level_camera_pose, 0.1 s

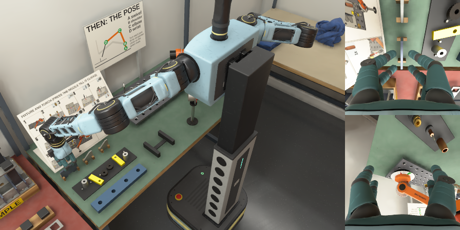R 310 945 1477, -50 87 6, -12 0 -99, 112, tips 19 -66 131, 19 66 131, -19 66 131, -19 -66 131. L -458 1047 765, 0 100 0, 74 0 -67, 23, tips 19 19 131, 19 -20 131, -19 -20 131, -19 20 131. Base. Camera 1987, 0 70 71, 100 1 0
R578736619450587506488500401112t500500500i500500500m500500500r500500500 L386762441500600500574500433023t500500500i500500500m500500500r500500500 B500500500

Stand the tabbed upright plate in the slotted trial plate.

R577736619451587506488500401112 L385768441500600500574500433001t500492497i500511496m500511496r500489496
